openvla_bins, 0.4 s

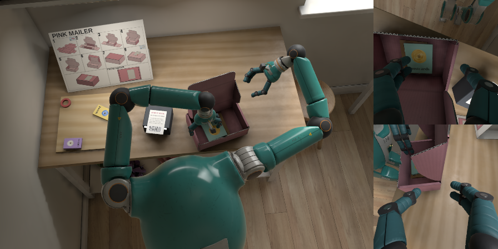R 276 -161 1530, -65 49 58, -28 -86 42, 58, tips 0 -38 145, 12 37 147, -12 37 147. L 76 16 1515, 3 43 90, -93 35 -13, 99, tips 0 59 146, 12 -57 146, -12 -57 146. Base. Camera 2286, -3 -44 -90

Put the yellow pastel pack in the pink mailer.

128 128 128 128 128 128 118 128 128 128 128 128 128 128 128 128 59 153 118 128 124 116 201 128 128 128 128 128 128 128 128 128 128 128 128
